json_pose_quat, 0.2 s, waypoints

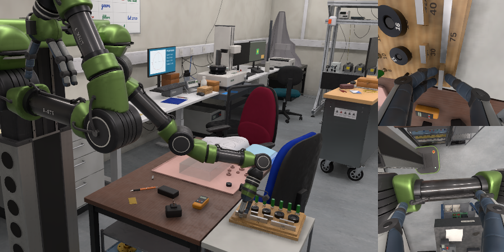R 252 -228 1431, 0 0 -100, 100 0 0, 126, tips 0 -75 146, 12 74 147, -12 74 147. L 547 474 788, -20 11 -97, 2 -99 -12, 13, tips 0 16 145, 12 -15 147, -12 -15 146. Base. Camera 978 -836 1586, -45 84 -29, 88 48 3
{"right": {"position": [0.252, -0.228, 1.431], "rotation": [0.000, -0.707, -0.707, 0.001], "gripper": 0.126, "thumb": [0.000, -0.075, 0.146], "index": [0.012, 0.074, 0.147], "middle": [-0.012, 0.074, 0.147]}, "left": {"position": [0.547, 0.474, 0.788], "rotation": [0.057, -0.993, -0.016, 0.100], "gripper": 0.013, "thumb": [0.000, 0.016, 0.145], "index": [0.012, -0.015, 0.147], "middle": [-0.012, -0.015, 0.146]}, "base": [0.000, 0.000, 0.000]}

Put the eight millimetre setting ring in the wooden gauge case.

{"right": {"rotation": [0.001, -0.707, -0.707, 0.002]}, "left": {"position": [0.546, 0.477, 0.794], "rotation": [0.056, -0.993, -0.020, 0.101], "gripper": 0.014, "thumb": [0.000, 0.015, 0.145]}}
